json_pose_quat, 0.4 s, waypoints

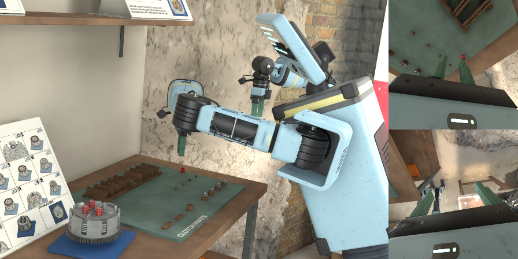R 417 -359 193, 0 0 -100, 11 -99 0, 100. L 545 43 106, 1 1 -100, 56 -83 0, 30. Base. Camera -226 1566 602, 42 -88 -24, -89 -45 9
{"right": {"position": [0.417, -0.359, 0.193], "rotation": [0.002, -0.998, -0.056, 0.000], "gripper": 0.100}, "left": {"position": [0.545, 0.043, 0.106], "rotation": [0.003, -0.956, -0.294, -0.006], "gripper": 0.030}, "base": [0.000, 0.000, 0.000]}

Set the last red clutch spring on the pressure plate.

{"right": {"position": [0.417, -0.359, 0.191], "rotation": [0.002, -0.998, -0.056, 0.001]}, "left": {"position": [0.551, 0.004, 0.076], "rotation": [0.001, -0.949, -0.314, -0.001]}}
